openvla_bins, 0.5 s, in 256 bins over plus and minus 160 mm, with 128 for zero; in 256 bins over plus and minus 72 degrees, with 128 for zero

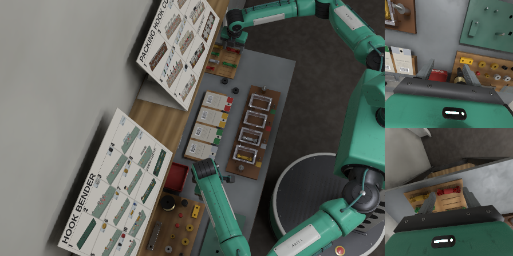R 186 -363 2060, 4 41 91, 93 32 -19, 69. L 50 227 1693, 4 41 91, -30 87 -38, 74. Base. Camera 1755, -4 -41 -91

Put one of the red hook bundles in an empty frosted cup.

128 128 128 128 128 128 136 128 128 128 128 128 128 171 128 128 128
